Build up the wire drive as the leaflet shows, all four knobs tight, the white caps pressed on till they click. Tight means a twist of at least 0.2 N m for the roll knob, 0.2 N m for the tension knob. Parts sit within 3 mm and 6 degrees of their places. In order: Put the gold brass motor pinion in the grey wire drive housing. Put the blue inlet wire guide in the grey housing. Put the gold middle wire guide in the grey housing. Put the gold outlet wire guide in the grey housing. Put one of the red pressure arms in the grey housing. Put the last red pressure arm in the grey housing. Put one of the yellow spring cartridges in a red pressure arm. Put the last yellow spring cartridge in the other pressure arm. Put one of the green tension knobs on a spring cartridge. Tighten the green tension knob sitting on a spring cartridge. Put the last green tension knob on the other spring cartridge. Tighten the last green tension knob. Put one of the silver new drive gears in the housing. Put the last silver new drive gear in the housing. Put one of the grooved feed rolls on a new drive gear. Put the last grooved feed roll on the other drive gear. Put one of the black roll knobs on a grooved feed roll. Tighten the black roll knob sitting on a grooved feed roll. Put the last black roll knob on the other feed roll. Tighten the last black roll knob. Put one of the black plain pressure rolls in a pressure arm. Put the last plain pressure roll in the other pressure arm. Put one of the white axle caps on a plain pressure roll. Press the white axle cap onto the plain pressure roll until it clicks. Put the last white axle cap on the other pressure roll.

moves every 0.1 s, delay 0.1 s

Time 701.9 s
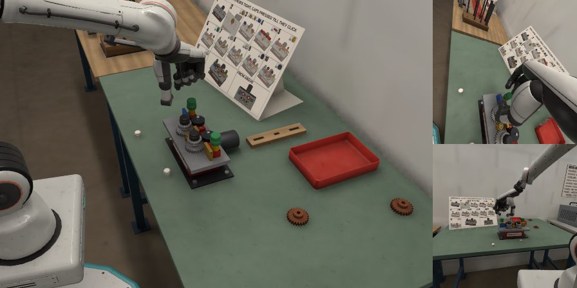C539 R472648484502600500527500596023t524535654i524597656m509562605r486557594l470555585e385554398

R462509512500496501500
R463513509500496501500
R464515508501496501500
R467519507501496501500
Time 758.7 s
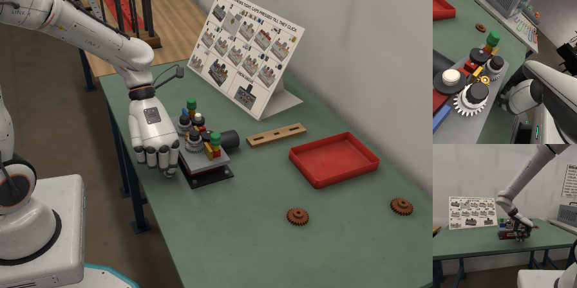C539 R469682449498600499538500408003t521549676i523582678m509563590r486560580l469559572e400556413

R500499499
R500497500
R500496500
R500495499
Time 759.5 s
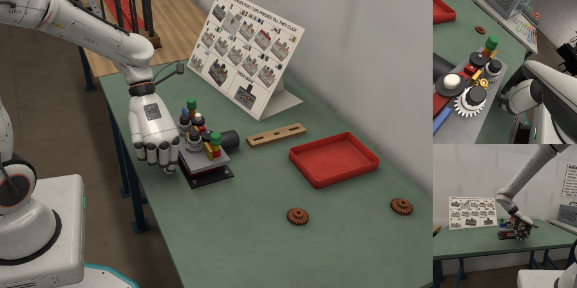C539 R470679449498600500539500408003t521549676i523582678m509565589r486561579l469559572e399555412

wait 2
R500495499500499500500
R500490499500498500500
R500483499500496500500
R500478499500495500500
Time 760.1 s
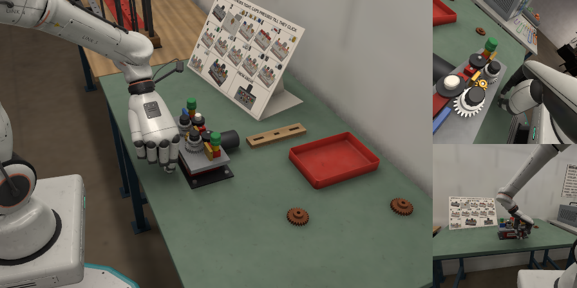C539 R470677449498600499540500408003t521549676i523582678m509565589r486561579l469559572e398555411

R500472499500494500500
R500468500500492500500
R499466500500492500500
R499466500500492500500
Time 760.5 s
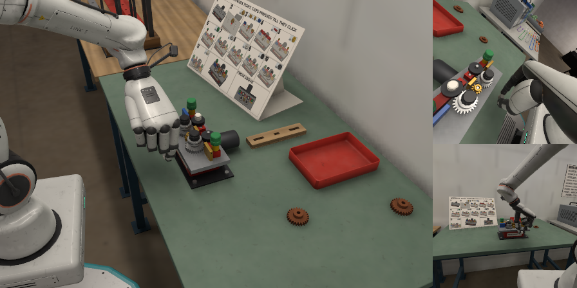C539 R470666449498600499549500413003t521549676i523582678m509565589r486561579l469559572e392554403

R502467500500491500500
R505468500500490500500
R512472503500487500500
R519477507500485500500
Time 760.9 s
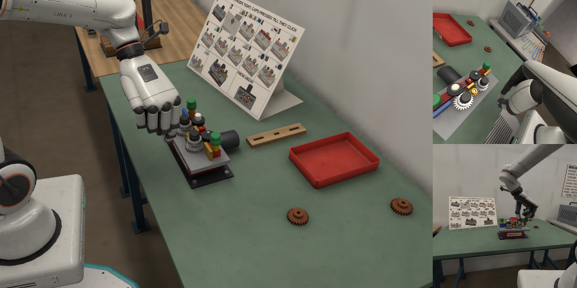C539 R470651449499600499561500420003t522549676i523582678m509565589r486561579l469559572e386555395

R525485509500485500500
R529492511500485499500
R531498511500486499500
R531502511500487499500
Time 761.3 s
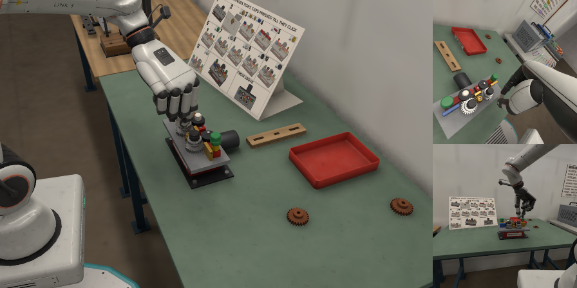C539 R481644453498600499577501437003t521549676i523582678m509565589r486561579l469559572e386555395

R530506511501488499500
R527511510501489498500
R518515506501492498500
R509519503
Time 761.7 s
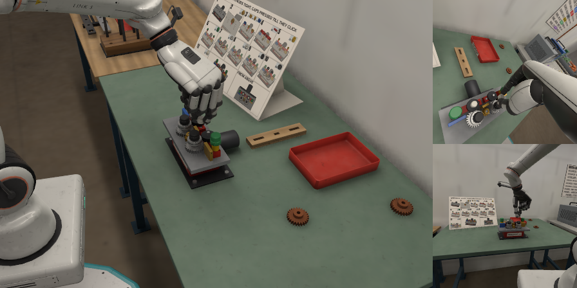C539 R494646458498600498588501452003t522549676i523582678m509565589r486561579l469559572e391554401

R503516501501499499500
R501510500501499499500
R500504499
R499501499
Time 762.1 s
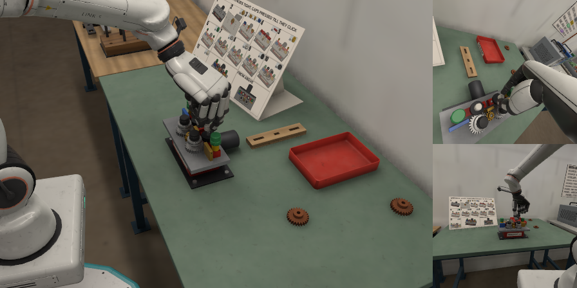C539 R497653459499600498590501456003t522549676i523582678m509565589r486561579l469559572e393554403

hold
hold
R500500499
R500501499
R501502498
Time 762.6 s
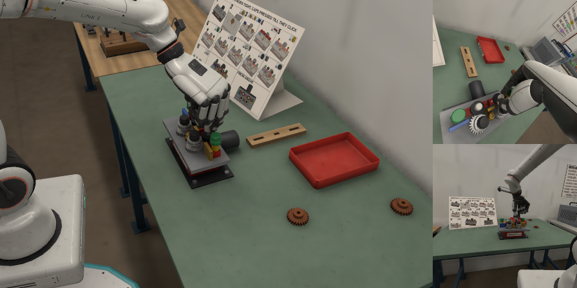C539 R497654459499600499590500456003t522549676i523582678m509565589r486561579l469559572e393554403

R501502498
hold
hold
hold
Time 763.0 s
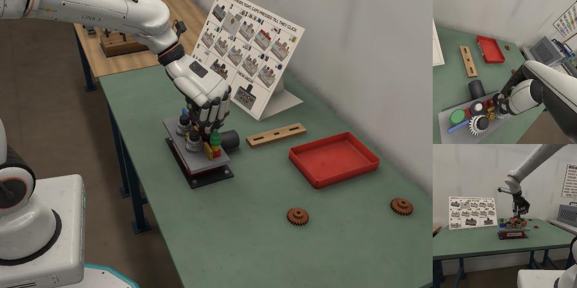C539 R497654459499600499590500456003t522549676i523582678m509565589r486561579l469559572e393554403

R500500499
R500501499
R500502499
R500502499
hold
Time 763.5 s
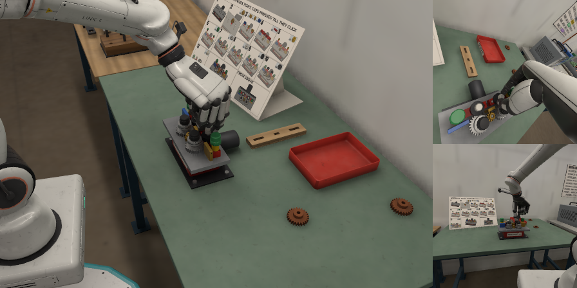C539 R497655459499600499590500456003t521549676i523582678m509565589r486561579l469559572e393554404

R499501499
hold
hold
hold
R500500499t504519494i503482494m500499502r500500501l500499502
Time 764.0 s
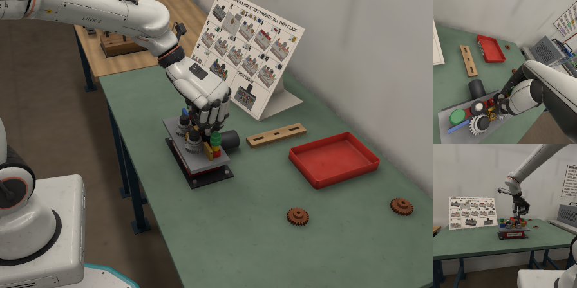C539 R497656459499600499590500456003t522549676i523582678m509565589r486561579l469559572e393554404

Rt505530489i505471488
R500501499t505533487i506469486m500499501l501500501
Ri505468486m500500499
R500501499r499500499l501501499
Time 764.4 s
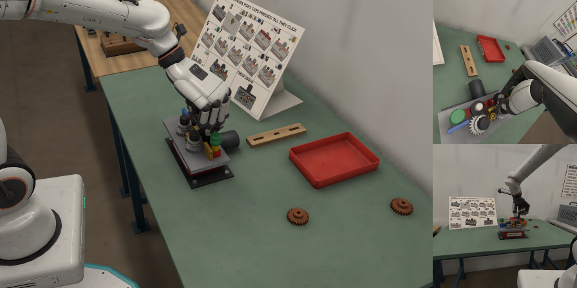C539 R497656459499600499590500456001t522550676i522581678m509563590r486561580l469559573e394554404

R500502499
R500502500l500500499
R500503500
hold
